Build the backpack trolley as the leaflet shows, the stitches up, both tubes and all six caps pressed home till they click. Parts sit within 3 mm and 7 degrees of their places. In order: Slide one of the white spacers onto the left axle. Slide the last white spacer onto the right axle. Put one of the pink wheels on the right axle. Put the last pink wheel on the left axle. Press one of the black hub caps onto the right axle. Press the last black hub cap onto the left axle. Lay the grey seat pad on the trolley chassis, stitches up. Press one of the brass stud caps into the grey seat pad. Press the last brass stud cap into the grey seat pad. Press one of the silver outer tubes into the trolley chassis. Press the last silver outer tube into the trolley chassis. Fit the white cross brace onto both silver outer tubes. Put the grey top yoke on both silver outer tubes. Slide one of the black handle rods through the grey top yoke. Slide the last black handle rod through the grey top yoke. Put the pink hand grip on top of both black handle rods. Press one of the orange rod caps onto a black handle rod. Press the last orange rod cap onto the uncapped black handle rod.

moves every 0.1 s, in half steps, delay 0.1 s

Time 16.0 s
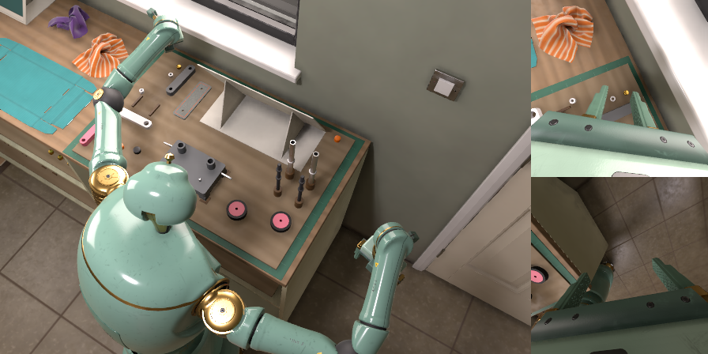C561 R576821352501600501568500427110e551791290 L411824561473583549589502545040e381801482

L493576497503462499500
L490576498503462499500
L494568495500466500500
L496558494500472500500
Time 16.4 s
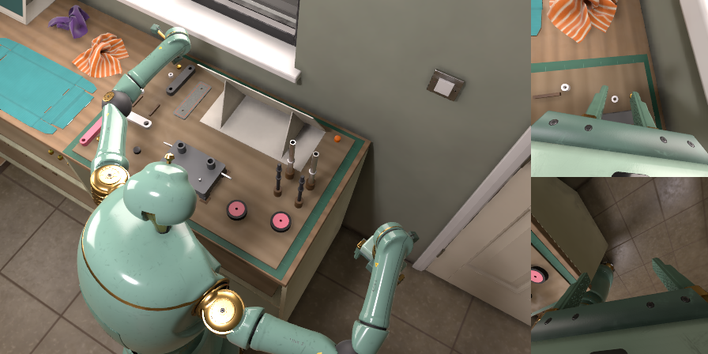C561 R576821352501600501568500427110e551791290 L410840561461583541574501568040e387806483

L498540495502480501500
L497524497502488501500
L499510497
hold
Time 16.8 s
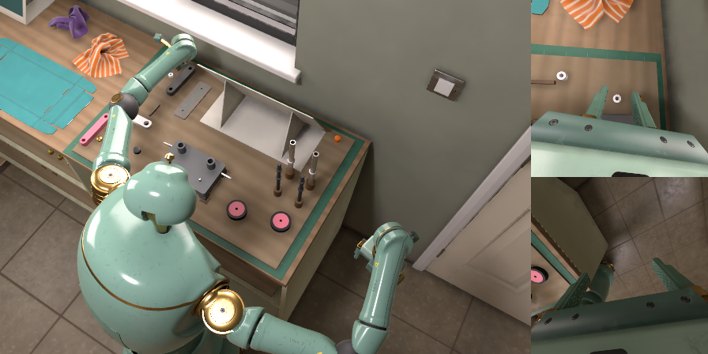C561 R576821352501600501568500427110e551791290 L409846560457582537566501575040e390808483

hold
hold
L501508498
L501520498501500498500
L500534500
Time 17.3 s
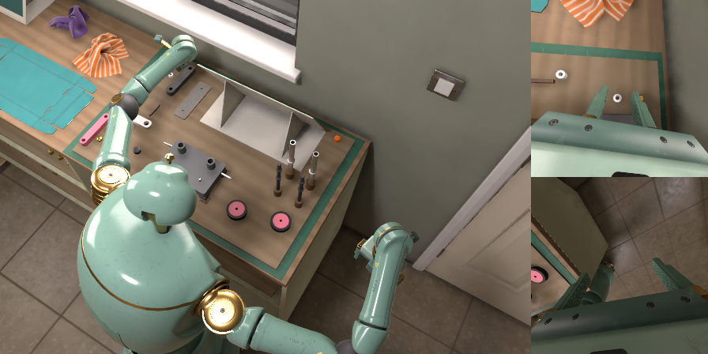C561 R576821352501600501568500427110e551791290 L410848560457582537567501575040e389809482

L499540502
L500538500
L500530500
L498520499
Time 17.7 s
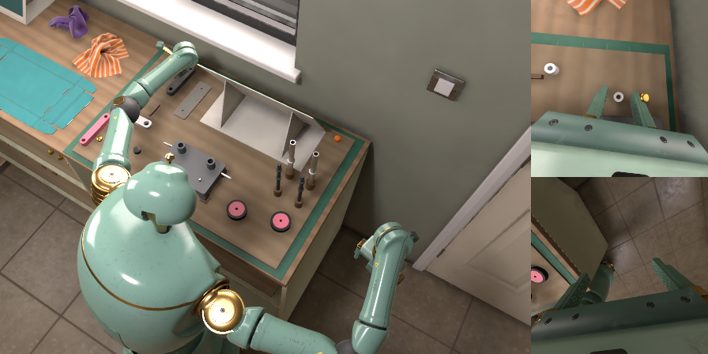C561 R576821352501600501568500427110e551792290 L410856560457582537566500575040e390812482

L498512499
L500506500
hold
hold
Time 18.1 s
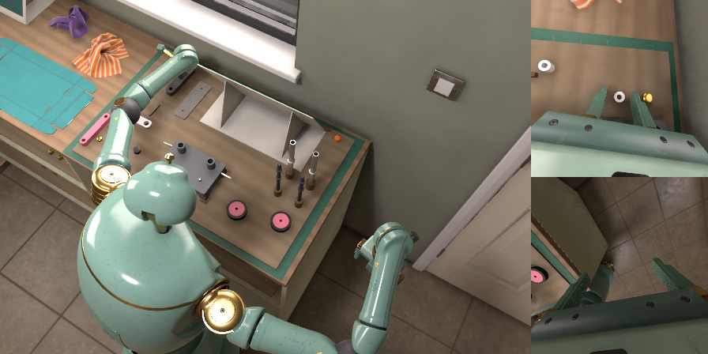C561 R576821352501600501568500427110e551791290 L410858560457582538566500575040e390813482

L498498499500500500460
hold
hold
L501498498
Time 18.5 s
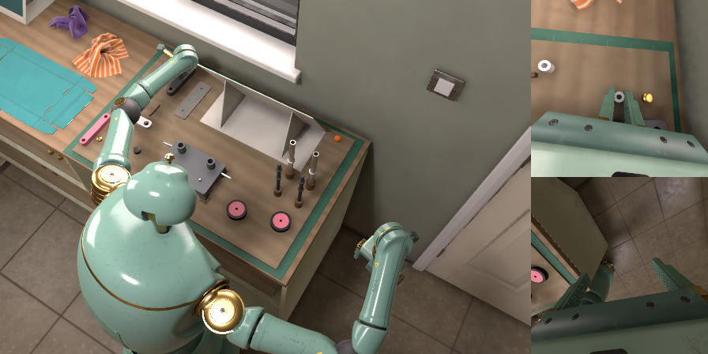C561 R576821352501600501568500427110e551791290 L410858560457582537566500575017e390813482

L501496498
L500490500
L500480500
L498466499
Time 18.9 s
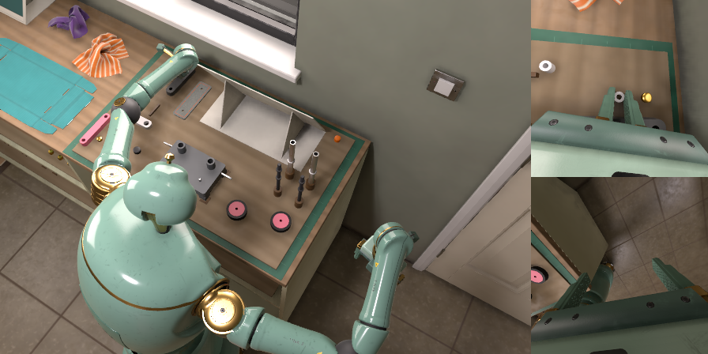C561 R576821352501600501568500427110e551791290 L410856560457582537566500575017e390812482

L498458499
L496462498e496478505
L498472499e498482504
L498484499
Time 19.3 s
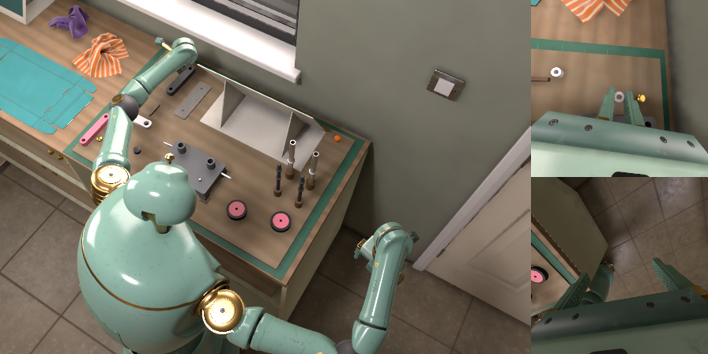C561 R576821352501600501568500427110e551792290 L409849560457582538566500575017e389809483

hold
hold
hold
R498494499 L502492501
R497478497e496484498 L502476501e511494494
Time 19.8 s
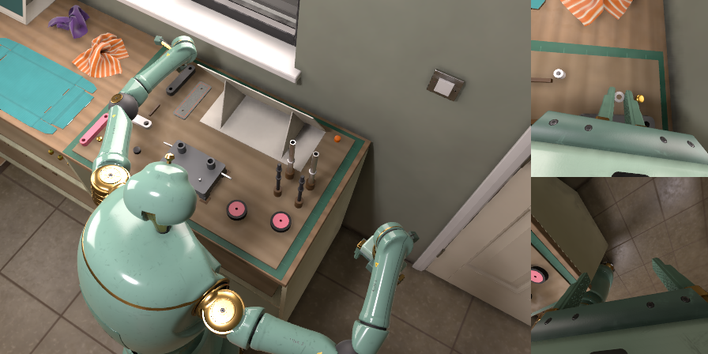C561 R576820352501600501568500427110e551791290 L410848560457582537566500575017e389808483

R497460497501500498500e494470499 L501458498501500498500e514484489
R497446497e492458503 L497446497e516472485
R496448498e494456504 L497448497e519466487
R500456500e494456504 L500456500e522464486
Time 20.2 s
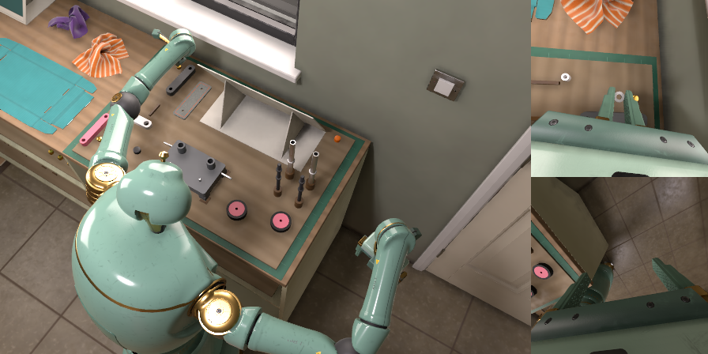C561 R576811351501600501568500427110e549783290 L410837560458583538566500575017e393803480

R502460501e492458503 L500460500e522462486
R500460500e492458503 L500460500e525460485
R500468500500500500500e492462503 L500470500e527462484
R502486501e495476502 L500488500499500502500e526476486
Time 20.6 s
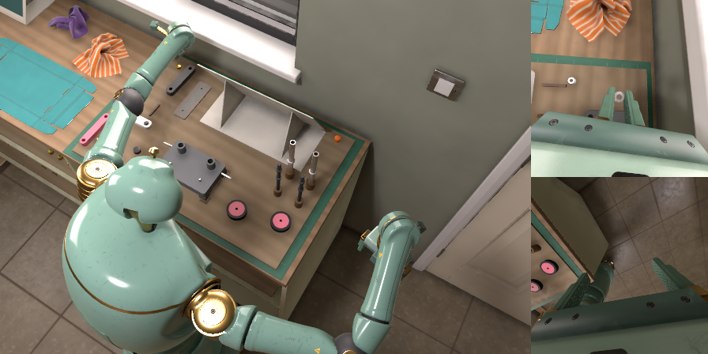C561 R576803351501600501568500427110e548775291 L410830560458583537566500575017e398795477

hold
L502502501
R500498500500500500500
R498496499
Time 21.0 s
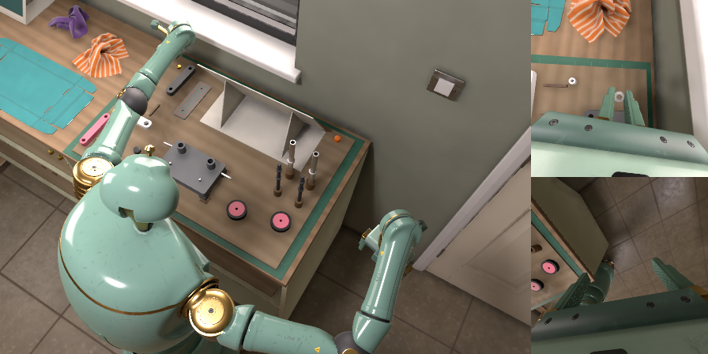C561 R577803352501600501568500427110e548774291 L410830560457583537566501575017e400794476

L499496497
L499500488496500494500
L498506475492500488500
L498512457487498481500
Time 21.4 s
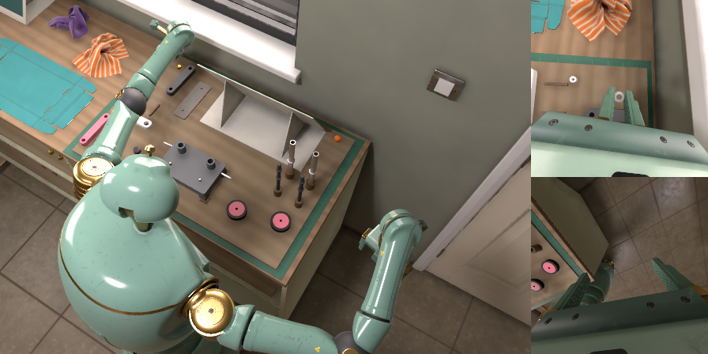C561 R577803352501600501568500427110e548774291 L410831558461585535566500575017e397796476

L499516440479496475500
L498516433476496471500
L497516430475496469500
L496518428475496469500
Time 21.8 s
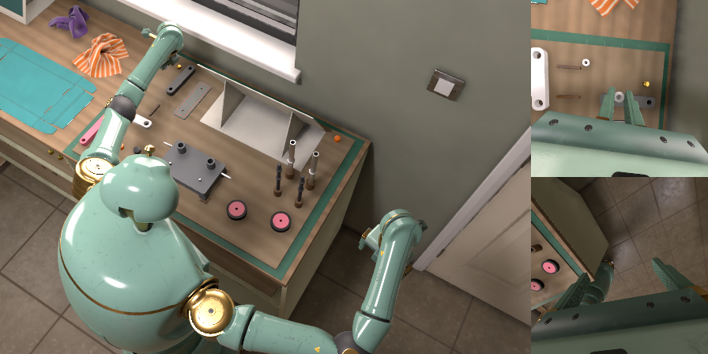C561 R576803352501600501568500427110e548774291 L410834545478595522565497576017e387804474

L496516428475496469500e433516489
L499516429475496469500e418496491
L502516428475496469500e417488488
L502516428473498468500
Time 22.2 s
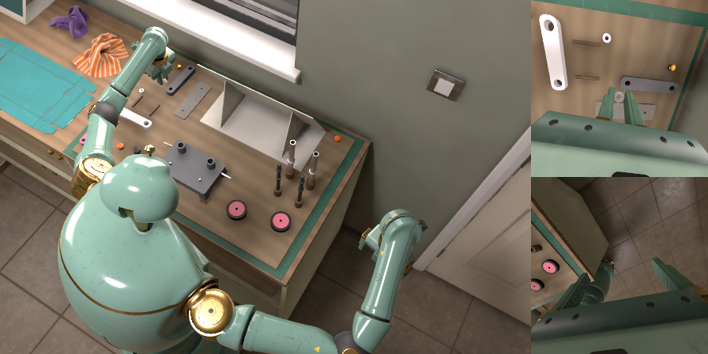C561 R576803352501600501568500427110e548774291 L410837532496600508562496578017e375806472

L502512428473498468500
L502510428473496468500
L500510428475496469500
L500512428475498469500
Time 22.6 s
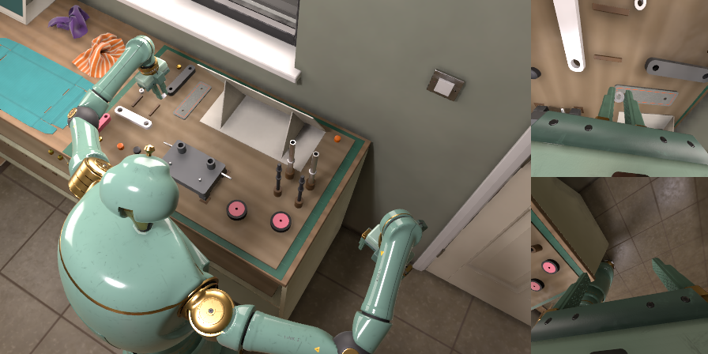C561 R576803352501600501568500427110e548774291 L410840518518598491559496580017e361806468

L499512429475498469500e448518465
L499512429475496469500
L499510429475496469500
L499510429475498469500
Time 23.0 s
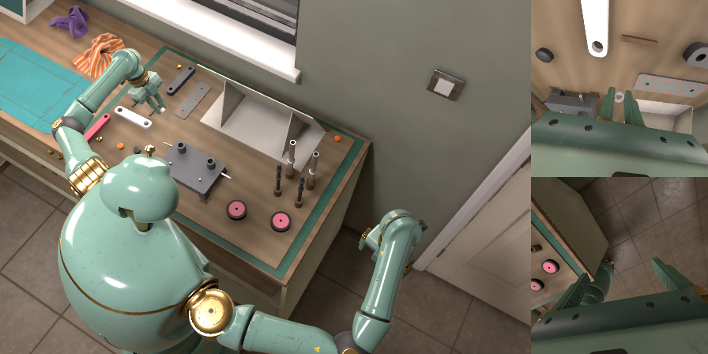C561 R576803352501600501568500427110e548774291 L410843504540589477556496582017e349809460

L499510429475498469500
L499510429475498469500
L499508431475498469500
L498506437478498470500
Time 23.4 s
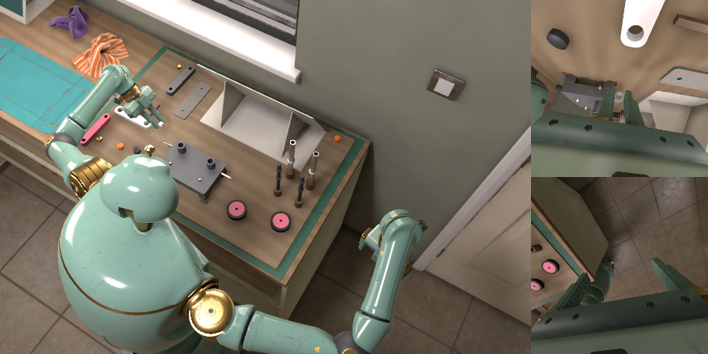C561 R576803352501600501568500427110e548774291 L410845488560570463554498584017e341819447

L498504446480498476500
L499502460486498483500e495530463
L499500473490498489500
L500500487494500493500
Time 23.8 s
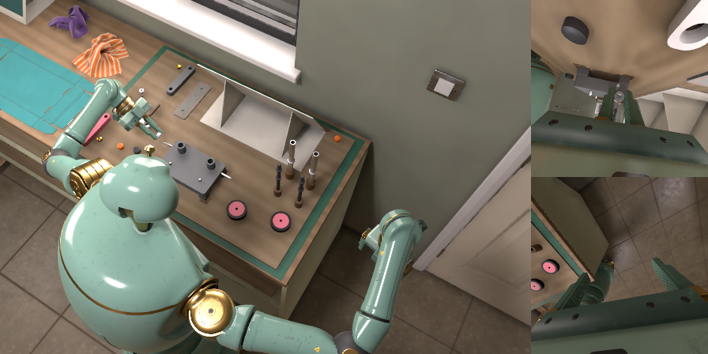C561 R576803352501600501568500427110e548774291 L410846479570558458552499585017e340826439

hold
hold
hold
L503508499
L505516498
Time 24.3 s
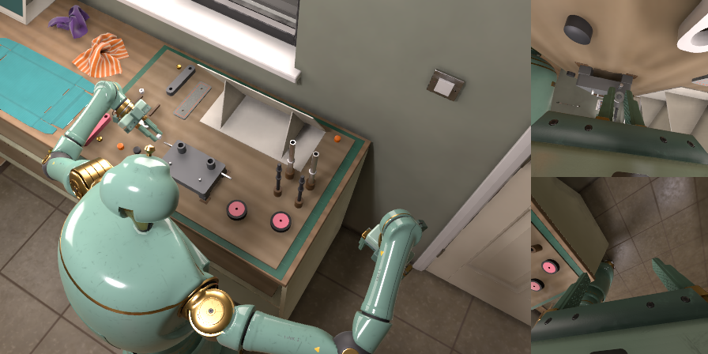C561 R576803352501600501568500427110e548774291 L410846479571556457553499585017e340826439

L507526499
L507530499
L511522496
L512510492
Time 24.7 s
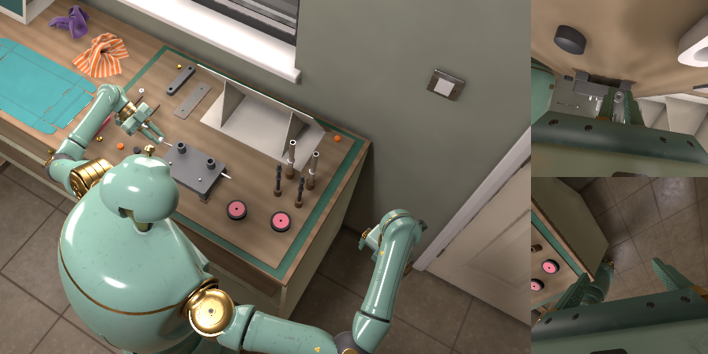C561 R576803352501600501568500427110e548774291 L412852478571556457553499585017e342829438

L511502490
L510500493
hold
hold
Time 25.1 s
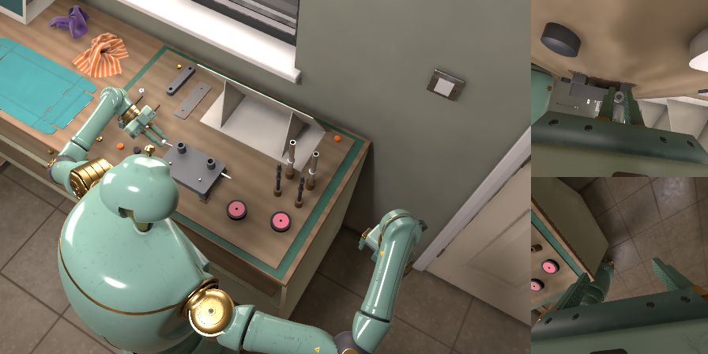C561 R576803352501600501568500427110e548774291 L414852477571556457553499585017e343830437

hold
L504500495
L512500492
L521498488
L525498483
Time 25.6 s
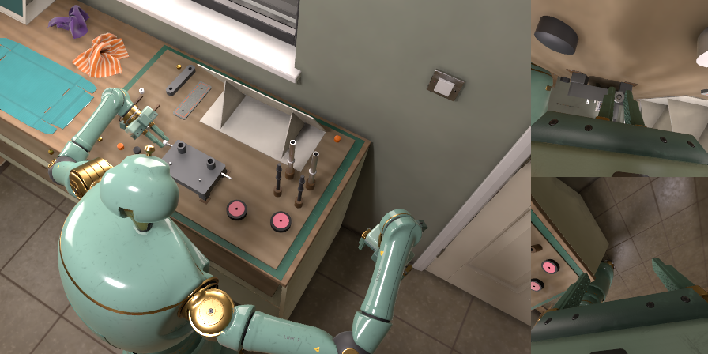C561 R576803352501600501568500427110e548774291 L416852476570556457553499585017e344831437

L525498483
L519500487
L513500491
L507500494
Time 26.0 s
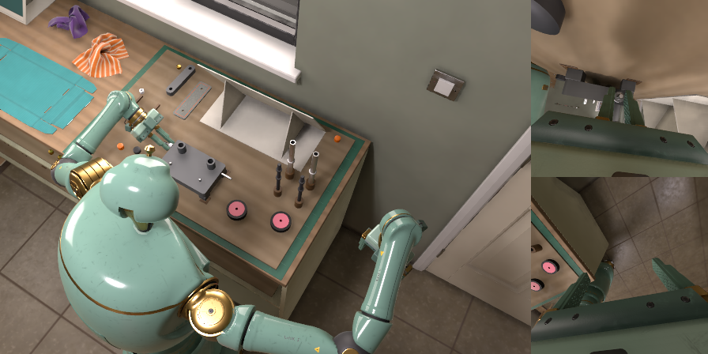C561 R576803352501600501568500427110e548774291 L421852473570556457553499585017e345833436

L503500497
Le505504498
hold
hold
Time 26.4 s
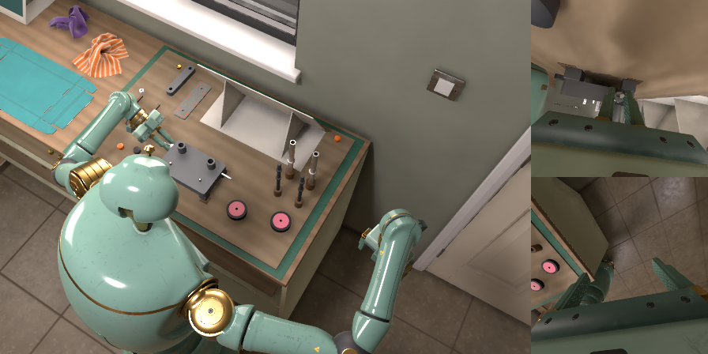C561 R576803352501600501568500427110e548774291 L421852473570556457553499585017e346833436

L501500498500500500514
L501500498500500500513
hold
hold
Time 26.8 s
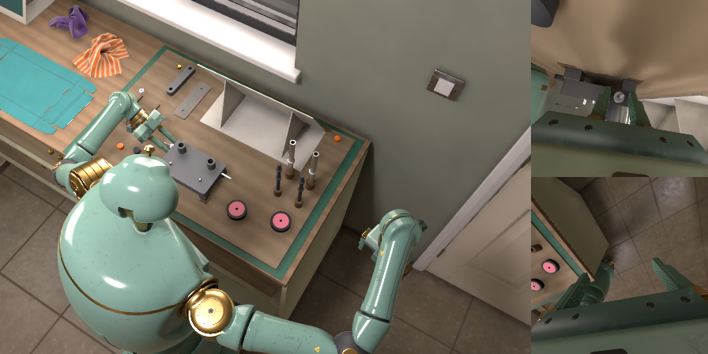C561 R576803352501600501568500427110e548774291 L421853473570557457553499585030e346833436

L498498499
L489490506
L476482513
L467474524503502503500
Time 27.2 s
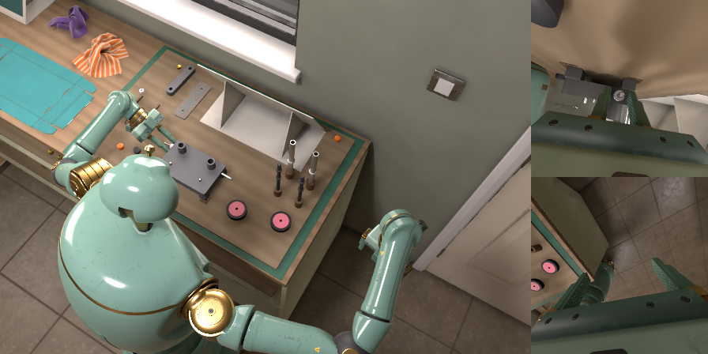C561 R576803352501600501568500427110e548774291 L420851473570556457553499585030e345832436

L463472533508504506500
L465480537519506511500
L472494538526508516510e498478523
L477502540530510520500e504482524
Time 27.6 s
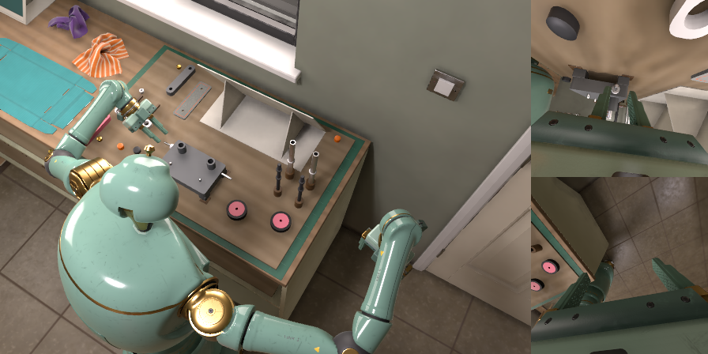C561 R576803352501600501568500427110e548774291 L412847481564566461556494582038e341825442

L478504543532512521500e506484525
L478504543532512521500
L479504541532510521500
L481504542532510521500
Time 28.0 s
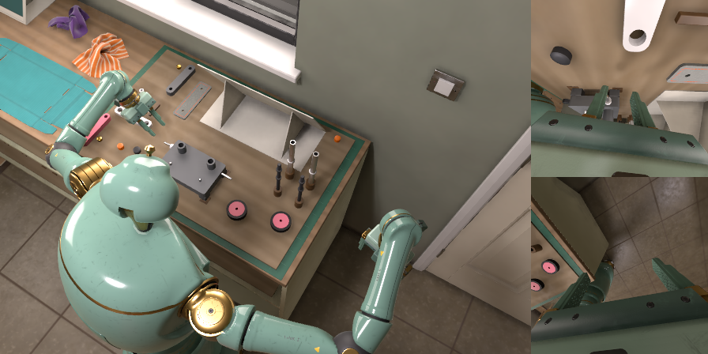C561 R576803352501600501568500427110e548774291 L408848490550583474564485575040e343821447

L481504542533512520500
L481502542533512520500
L481500542532510521500
L480500544532510521500e515506507
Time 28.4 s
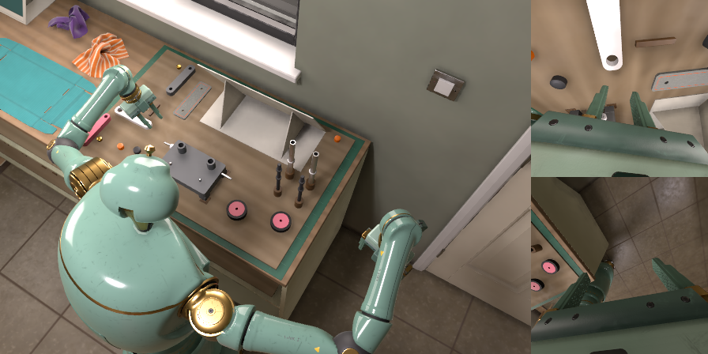C561 R576803352501600501568500427110e548774291 L403849499535593490573479565040e344820449

L480498544532510521500
L480498544533510520500
L478498543535510520500
L480498544532512521500
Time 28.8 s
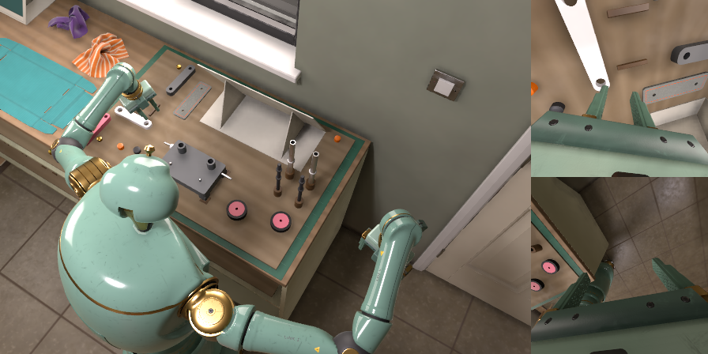C561 R576803352501600501568500427110e548774291 L399848509521597511581477554040e347822450

L482496544532512521500
L482496544532510521500e523526493
L480496544535510520500e523530489
L480498544533512520500e517528488
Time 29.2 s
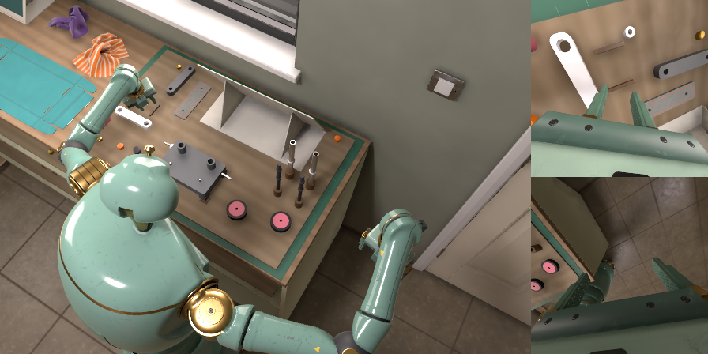C561 R576803352501600501568500427110e548774291 L395848518507595531588479542040e351826449

L482498544533512520500
L482498544532510521500
L480496544534510522500
L480494544535512520500
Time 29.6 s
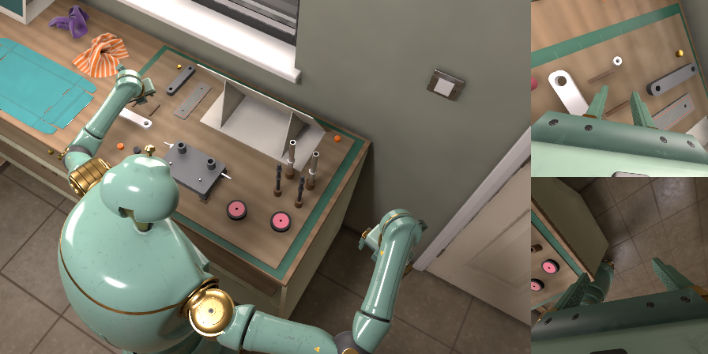C561 R576803352501600501568500427110e548774291 L391847527497585552594485531040e352829447

L482494544535512520500
L484494545533512520500
L483494543533510520500
L485494537529510518500
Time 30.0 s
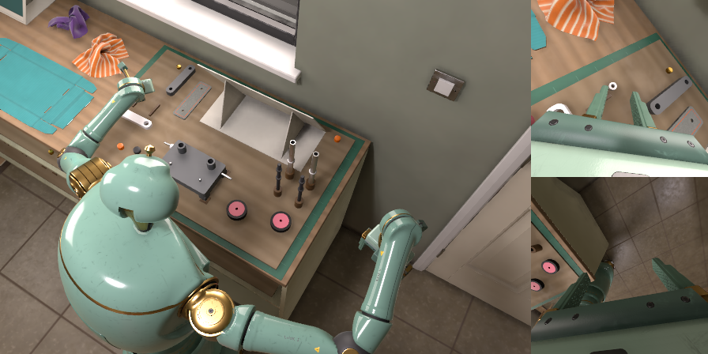C561 R576803352501600501568500427110e548774291 L388846536491572568597492521040e349829446

L488494532526510516500
L490496522519506511500
L495498511513504506500
L498498504
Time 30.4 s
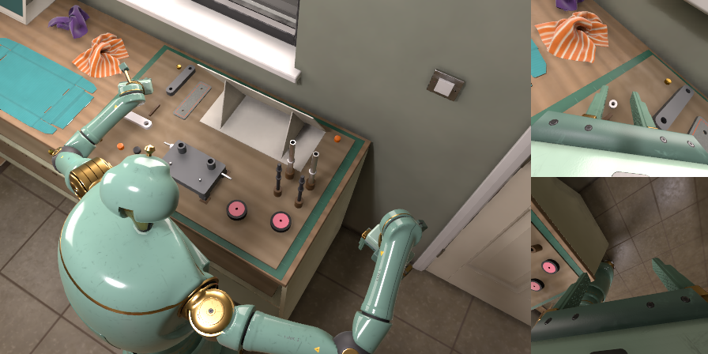C561 R576803352501600501568500427110e548774291 L386845542488559580599500515040e345827444

hold
hold
L498510499
L496520498
L494534499
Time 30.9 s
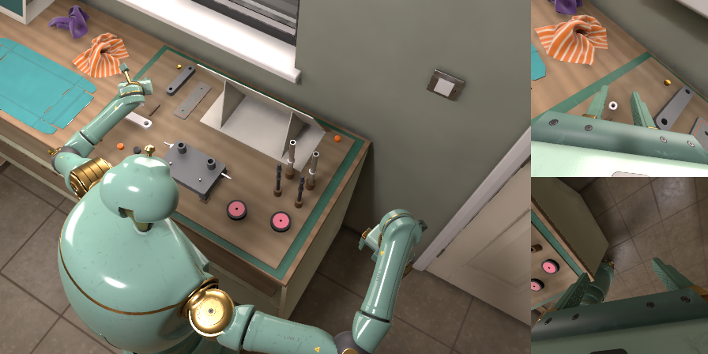C561 R576803352501600501568500427110e548774291 L385846542488558581599500514040e345827444

L493542501e505514489
L496542500
L498534499
L499522497
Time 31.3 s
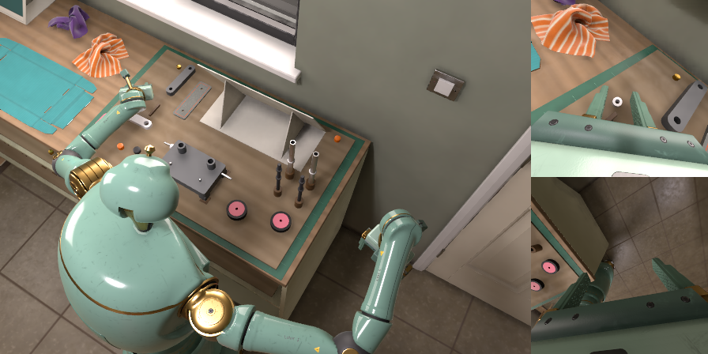C561 R576803352501600501568500427110e548774291 L384853542488558581599500514040e346829442

L499514497
L500506500
L500502500
hold
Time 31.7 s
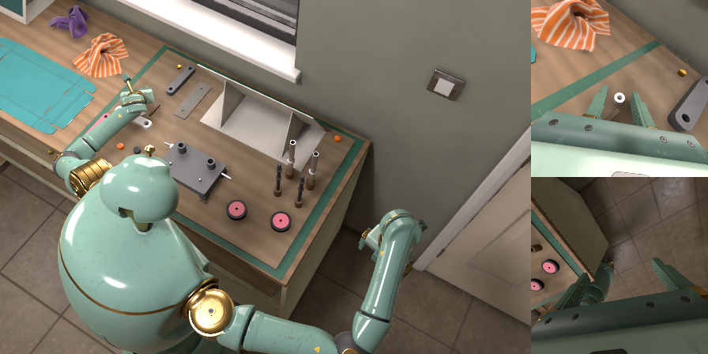C561 R576803352501600501568500427110e548774291 L384857542488558581599500514040e346830441

L500498500500500500460
hold
hold
hold
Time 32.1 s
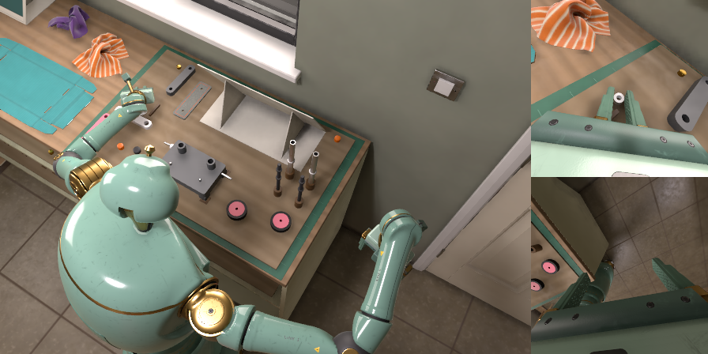C561 R576803352501600501568500427110e548774291 L384857542488558581599500514017e346830442

L498498499
L499490497
L499480497
L501466498
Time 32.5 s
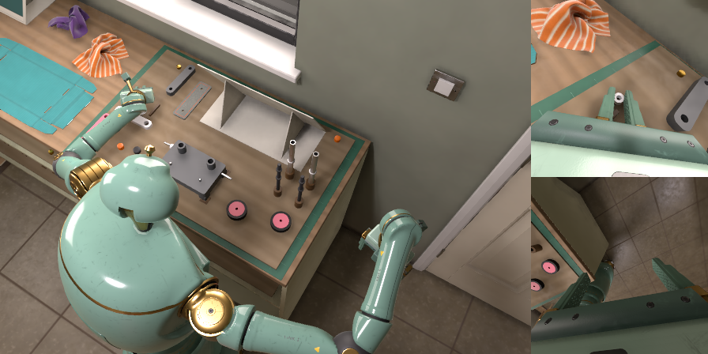C561 R576803352501600501568500427110e548774291 L384855542488558581599500514017e346829442

L500458500
L500460500
L500470500
L500484500
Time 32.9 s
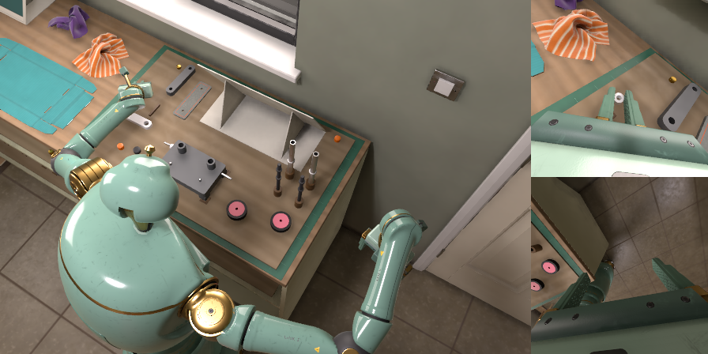C561 R576803352501600501568500427110e548774291 L385848542488558581599500514017e345827443

hold
hold
hold
Le484474510
Le468444523
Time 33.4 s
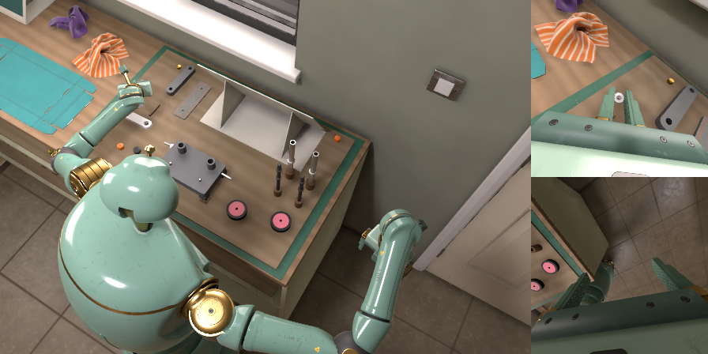C561 R576803352501600501568500427110e548774291 L385847542488558581599500515017e344825444

L498498499e464424530
Le470420532
Le476416533
Le484414535
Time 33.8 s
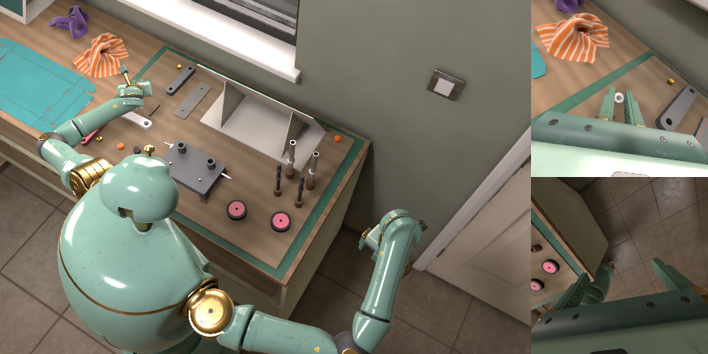C561 R576803352501600501568500427110e548774291 L384847542488558581599500515017e337809450

L505498498497502501500e494422532
L523498489495506506500e508446530
L545496479491510514500e519476526
L568494467486516522500e532518521
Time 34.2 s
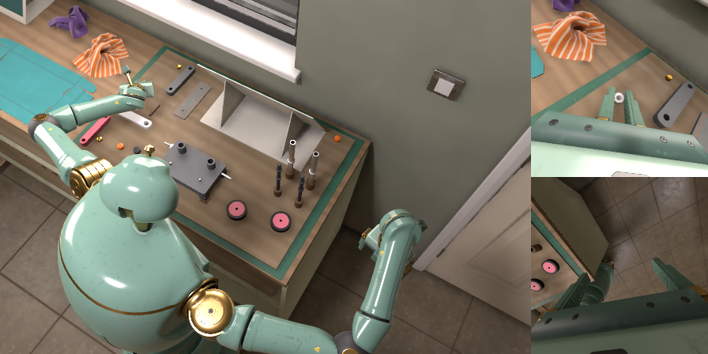C561 R576803352501600501568500427110e548774291 L389847540488560579599505511017e338798456

L584492457482520525500
L589490451483524527500
L584488446485526528500
L579486444486526526500
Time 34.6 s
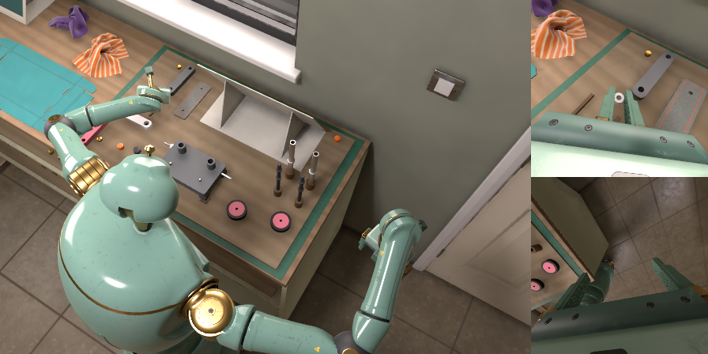C561 R576803352501600501568500427110e548774291 L407845530488567574597525493017e347808460

L576486440484526526500
L575488438485528524500
L575488438486530522500
L572490434487530523500
